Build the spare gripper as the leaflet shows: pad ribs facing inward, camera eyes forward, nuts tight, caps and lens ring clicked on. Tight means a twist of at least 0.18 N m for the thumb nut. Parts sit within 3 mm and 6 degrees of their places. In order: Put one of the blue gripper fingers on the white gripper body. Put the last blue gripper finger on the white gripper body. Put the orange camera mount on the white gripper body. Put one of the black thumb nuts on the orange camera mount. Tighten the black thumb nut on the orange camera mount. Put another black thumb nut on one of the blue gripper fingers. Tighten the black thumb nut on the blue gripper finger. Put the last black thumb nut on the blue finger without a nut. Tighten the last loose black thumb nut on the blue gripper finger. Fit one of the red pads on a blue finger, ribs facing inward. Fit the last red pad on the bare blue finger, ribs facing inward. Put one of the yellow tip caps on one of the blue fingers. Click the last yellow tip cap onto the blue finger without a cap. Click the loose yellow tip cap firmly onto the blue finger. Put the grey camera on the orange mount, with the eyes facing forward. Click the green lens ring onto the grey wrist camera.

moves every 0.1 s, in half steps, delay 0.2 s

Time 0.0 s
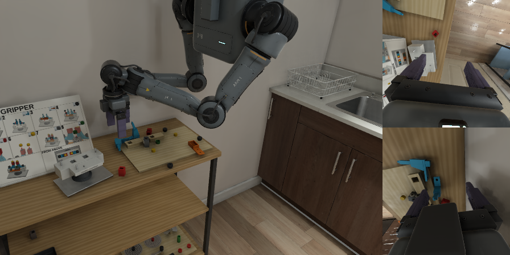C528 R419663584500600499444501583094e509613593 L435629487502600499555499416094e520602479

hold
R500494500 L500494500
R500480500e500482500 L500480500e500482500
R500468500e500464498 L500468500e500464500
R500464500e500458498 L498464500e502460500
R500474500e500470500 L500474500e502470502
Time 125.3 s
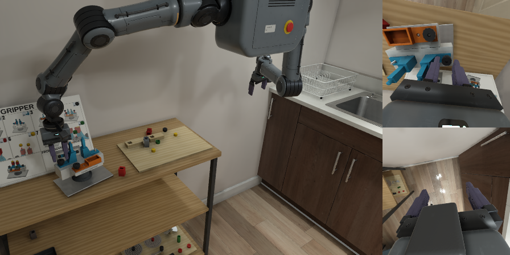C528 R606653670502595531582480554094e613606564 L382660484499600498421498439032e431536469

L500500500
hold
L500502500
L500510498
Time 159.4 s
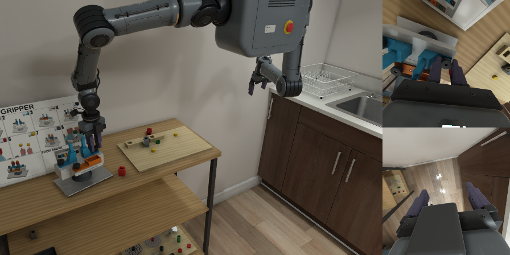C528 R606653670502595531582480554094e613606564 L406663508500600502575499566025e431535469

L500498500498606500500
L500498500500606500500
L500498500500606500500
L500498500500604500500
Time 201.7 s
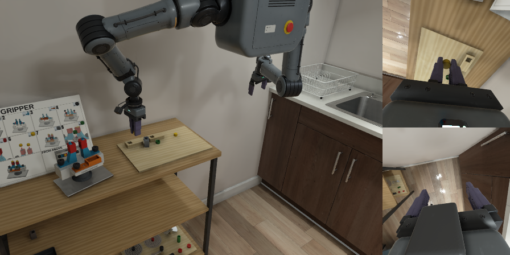C528 R606653670502595531582480554094e613606564 L441656531499600500431499572019e430539474

L420464439500498500500
L422466439
L422466439500498502500
L422464441500498502500
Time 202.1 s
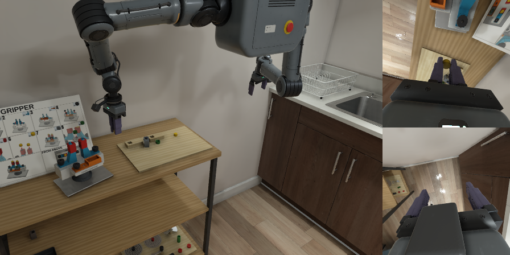C528 R606652670502595531582480554094e613606564 L423648517499600501430499572019e433528464

L424464443500498500500
L428468445
L440480454500498500500
L455494468
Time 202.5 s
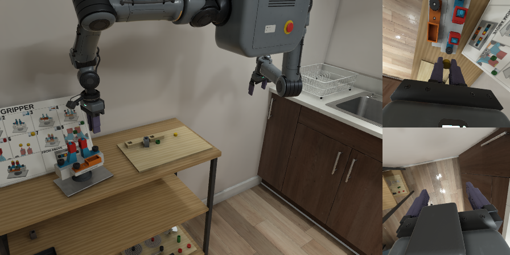C528 R606653670502595531582480554094e613606564 L406640504498600501429498571019e436521459

L473508483
L490516494
L498516498
L498512500
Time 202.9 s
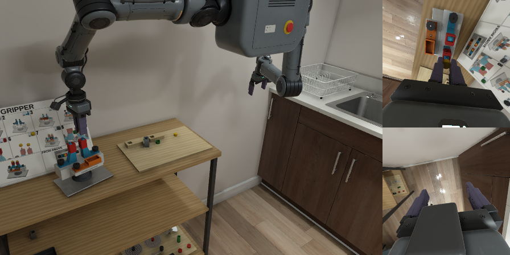C528 R606653670502595531582480554094e613606564 L399641500499600501429498570019e436521460

L498508500
hold
L502502500
hold
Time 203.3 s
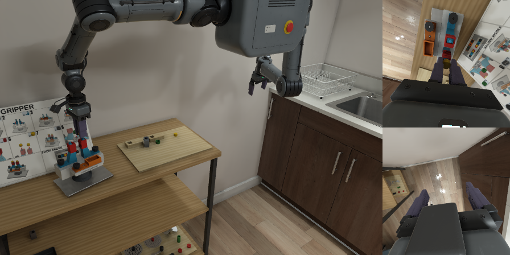C528 R606653670503595531582480554094e613606564 L399643500498600501429498570019e435522460

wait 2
L500502502
L500504502
L500508502498500502500
L502512504
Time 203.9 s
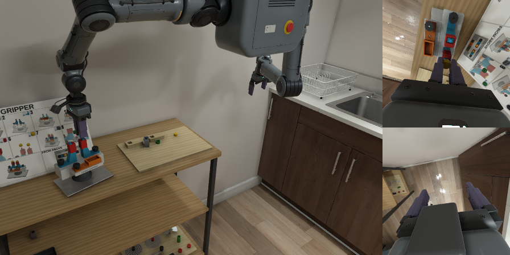C528 R606653670502595531582480554094e613606564 L399643500498600501429498570019e435523460

L502514504
L500514500
L500514500
L500512500
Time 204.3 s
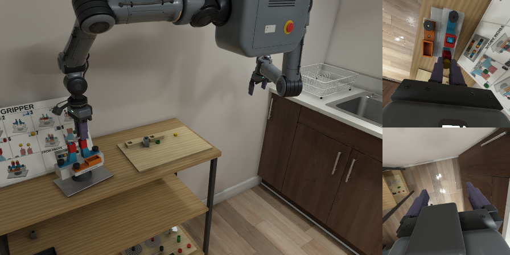C528 R606653670502595531582480554094e613606564 L399646500497600500429498570019e434524462

hold
hold
L500504500
L500500500
L500498500
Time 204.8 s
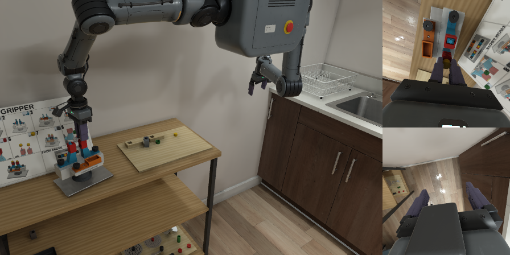C528 R606653670502595531582480554094e613606564 L399647500498600500429498570019e434525462

L500496500
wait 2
L498498500500500500515
hold
L498494498500500500500
L500490502500500500521
L508488510
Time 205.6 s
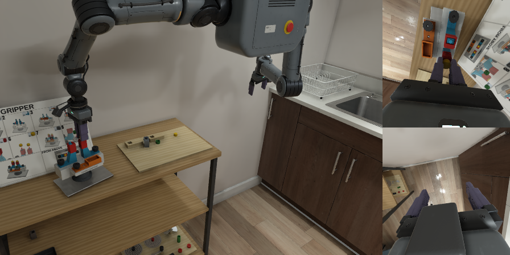C528 R606652670503595531582480554094e613606564 L399647500498600500429499570019e434525462

L521494523
L540502540500502500500
L556512556
L567524567500502498500
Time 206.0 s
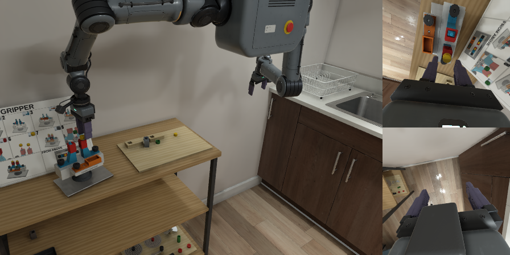C528 R606653670502595531582480554094e613606564 L404645505498600500429498571040e434524462

L571532573500504498500
L573534573
L577532571500502500500e484540543
L577532571500504500500
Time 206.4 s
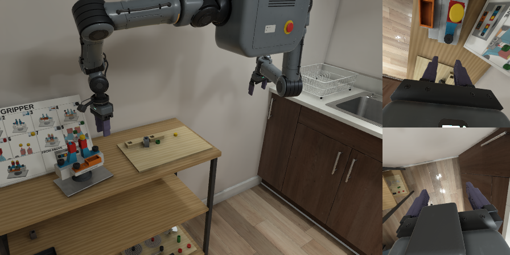C528 R606653670503595531582480554094e613606564 L419651521498600500431499572040e431532468

L575532573
L577534571500502500500
L573530573500504500500
L571530575
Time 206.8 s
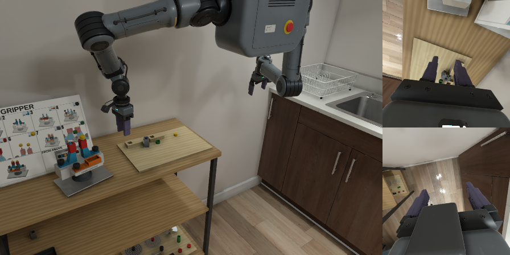C528 R606653670503595531582480554094e613606564 L439660539498600500433499574040e429543480

L571530575500502500500e501554574
L571530575500504500500e505552578
L569528575e511552578
L573530571500502500500e519552579
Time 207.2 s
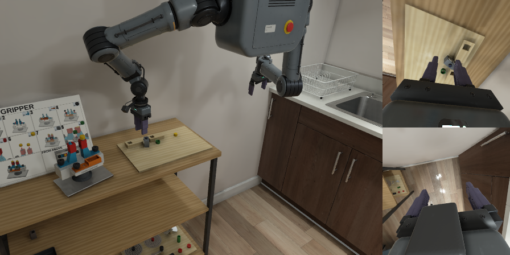C528 R606653670503595531582480554094e613606564 L452665554498600500434499575040e429556496

L575530571500502500500
L573530571500504500500
L571530571
L569530569500502500500
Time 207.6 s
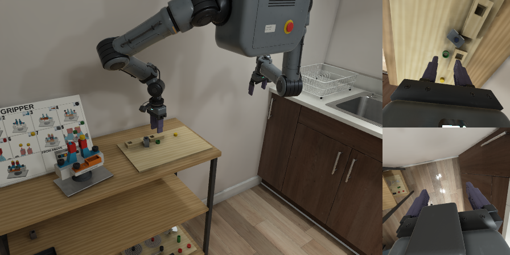C528 R606653670503595531582480554094e613606564 L469672570498600500436499577040e435567514

L569528567502502500500
L556522554502502500500
L540514538500502500500
L521508521
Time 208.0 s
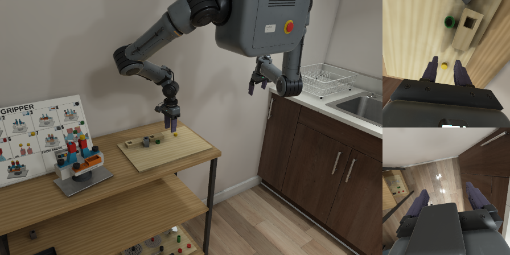C528 R606652670503595531582480554094e613606564 L483678584498600500437499578040e445576529

L510504510
hold
hold
hold
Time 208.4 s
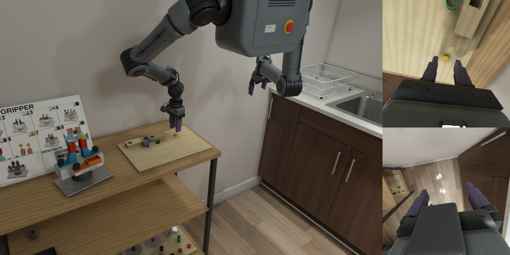C528 R606653670503595531582480554094e613606564 L487680587498600500438499578040e447577533

L500508500
L502520500e504502508
L504530500
L502536502
L502528500
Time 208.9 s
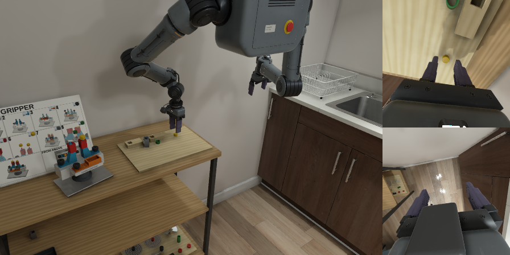C528 R606653670502595531582480554094e613606564 L487683587498600500438499578040e448578534

L502516500
hold
L500502500
L500500500500500500460
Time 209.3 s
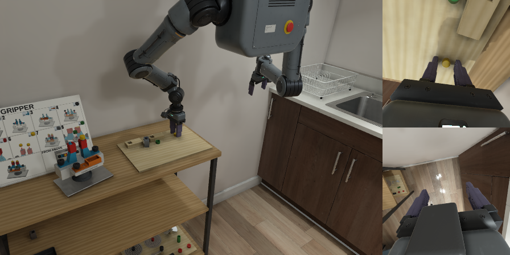C528 R606652670503595531582480554094e613606564 L487688587498600500438499578040e450580534

hold
hold
hold
hold
hold
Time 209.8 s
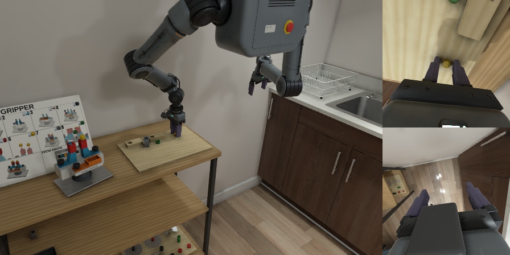C528 R606653670502595531582480554094e613606564 L487688587498600500438499578020e450580534

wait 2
L500494500
L500484500
L500468500
L500452500
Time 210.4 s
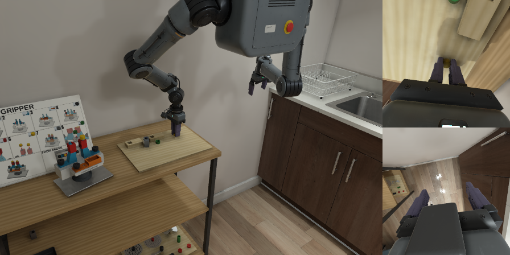C528 R606653670502595531582480554094e613606564 L487686587498600500438499578019e450579534

L498436498
L492428494
L479430483
L467436469
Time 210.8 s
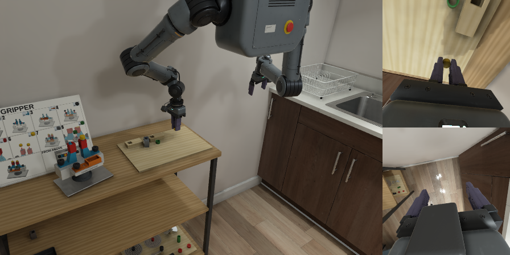C528 R606653670502595531582480554094e613606564 L487675587498600501438498578019e445575532

L452444452500498500500
L442452438
L435454430498498498500e455450424
L433456431498496498500e459444422
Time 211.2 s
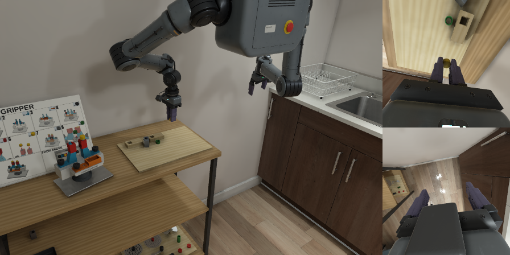C528 R606652670502595531582480554094e613606564 L478661579498600501437498578019e435567520

L431460431
L433464429500498500500
L431466429500498500500
L429468429500498500500
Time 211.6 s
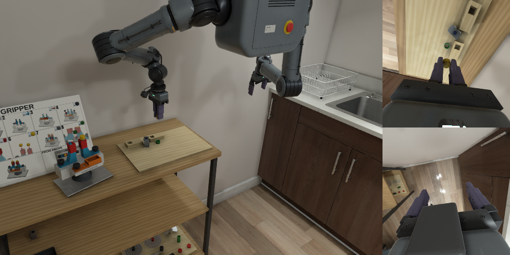C528 R606653670502595531582480554094e613606564 L463651563499600500435499576019e428555501

L427470431500498500500
L429472431500498500500
L429474433500496500500
L429478433
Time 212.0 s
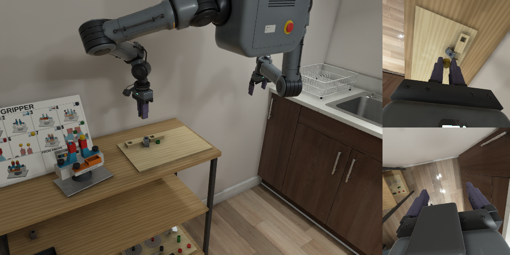C528 R606653670502595531582480554094e613606564 L447644547499600501434499575019e427542482

L427482431500498500500
L427486427500498500500
L427488425500496500500
L427488427
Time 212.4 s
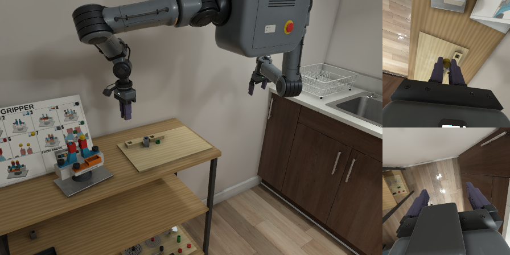C528 R606653670502595531582480554094e613606564 L431640532499600500433499574019e431530468

L425488425500498500500
L425490425498498500500
L425494425498496500500
L427496427
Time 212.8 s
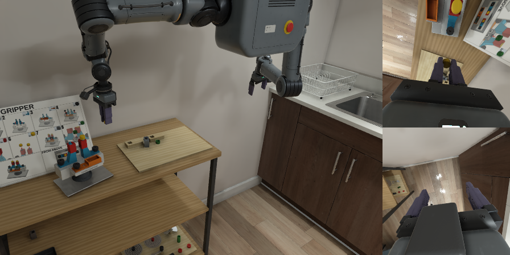C528 R606653670502595531582480554094e613606564 L414637515499600500431499572019e435522460

L427500427500498500500
L431506431500498500500
L444510444500498502500
L458516458500498502500
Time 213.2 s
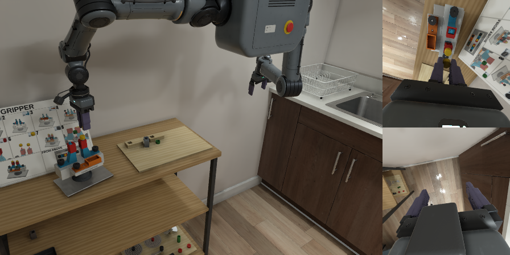C528 R606653670502595531582480554094e613606564 L396637497500600500430500571019e436520459

L477522477
L492522492
L498518498
L498514498
